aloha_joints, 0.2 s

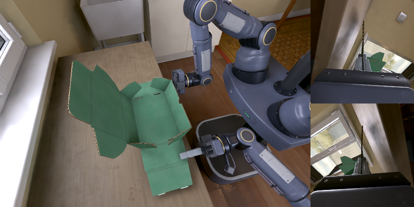R joints -13 65 -14 129 7 -101 106, 522 -154 64, 100 0 0, 0 37 -93, 2. L joints 69 103 61 130 -34 -69 14, 521 178 65, 100 1 0, 0 37 93, 2. Torso joints 479. Base. Camera 628 332 612, -10 -58 -81, -97 24 -5
[1.197, 1.806, 1.072, 2.263, -0.595, -1.204, 0.252, 0.02, -0.228, 1.126, -0.245, 2.250, 0.121, -1.766, 1.845, 0.02, 0.479, 0.000, 0.000, 0.000]

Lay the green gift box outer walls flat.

[1.172, 1.791, 1.081, 2.273, -0.571, -1.232, 0.341, 0.03, -0.211, 1.104, -0.210, 2.257, 0.111, -1.758, 1.901, 0.03, 0.479, 0.000, 0.000, 0.000]
